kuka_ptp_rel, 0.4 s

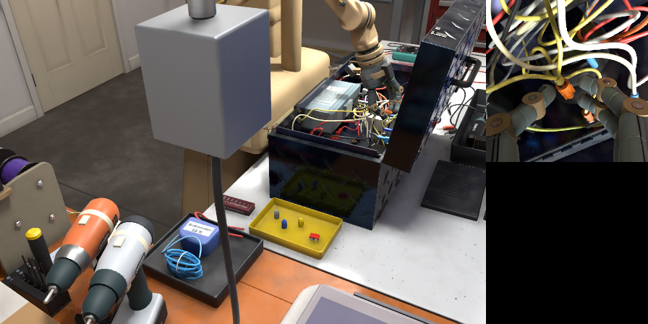R joints -93 40 94 5 28 -81, 14 427 146, -11 37 -92, -91 34 24, 18, tips 0 -17 122, 10 16 123, -10 15 123. Torso joints 445. Camera 991 668 647, -70 -46 -54, -52 85 -5

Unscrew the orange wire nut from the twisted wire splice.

PTP_REL {A1 -11.75, A2 3.63, A3 -5.55, A4 -44.39, A5 12.92, A6 36.99}
GRIP(18.7)
SET_middle({middle_x 0.0, middle_y -0.8, middle_z -1.2})
